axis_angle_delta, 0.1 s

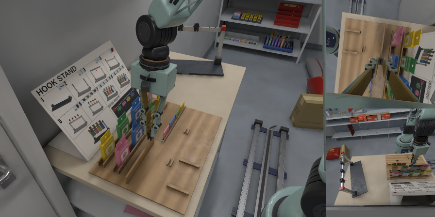R 566 -78 955, 1 14 -99, 100 0 1, 14. Base. Camera 293 426 1529, 31 -70 -64, -91 -42 1

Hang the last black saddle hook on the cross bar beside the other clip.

position: -0.1 -2.5 1.6; rotation: 0.64 0.29 -0.71 0.7; gripper: 0.9
base: 0.0 0.0 0.0
